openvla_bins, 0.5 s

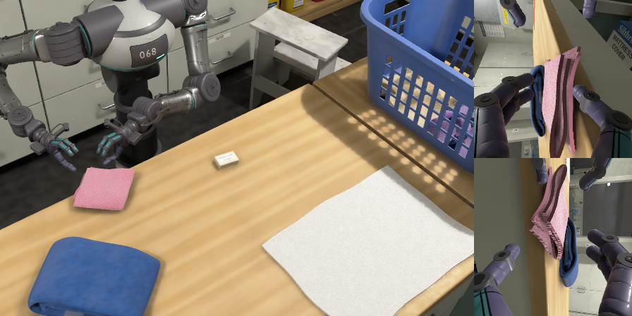R -398 5 1445, 79 56 -24, 20 -62 -76, 56, tips 0 -34 96, 8 33 97, -8 33 97. L -322 -3 1450, -55 70 -47, 5 58 81, 32, tips 0 22 96, 8 -21 97, -8 -21 97. Camera 1076, 5 -70 -71

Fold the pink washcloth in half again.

131 131 132 105 111 152 189 128 126 128 128 130 128 128 131 128 131 125 131 128 128 128 101 128 128 128 128 128 128 128 128 128
